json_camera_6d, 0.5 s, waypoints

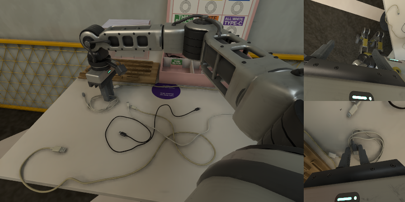R -163 -21 548, 0 75 66, -29 63 -72, 23. L -377 62 -141, 0 74 67, 77 -43 48, 110. Base. Head -40 42. Camera 363, 0 -74 -67
{"right": {"position": [-0.163, -0.021, 0.548], "rotation": [0.957, 0.195, -0.217, -0.291, 0.634, -0.716], "gripper": 0.023}, "left": {"position": [-0.377, 0.062, -0.141], "rotation": [-0.642, -0.515, 0.568, 0.767, -0.431, 0.476], "gripper": 0.110}, "base": [0.000, 0.000, 0.000], "head": [-0.696, 0.733]}

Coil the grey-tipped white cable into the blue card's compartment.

{"right": {"position": [-0.162, -0.032, 0.539], "rotation": [0.930, 0.245, -0.273, -0.366, 0.617, -0.697], "gripper": 0.023}, "left": {"position": [-0.377, 0.062, -0.141], "rotation": [-0.642, -0.515, 0.569, 0.767, -0.431, 0.475], "gripper": 0.110}, "base": [0.000, 0.000, 0.000], "head": [-0.695, 0.732]}
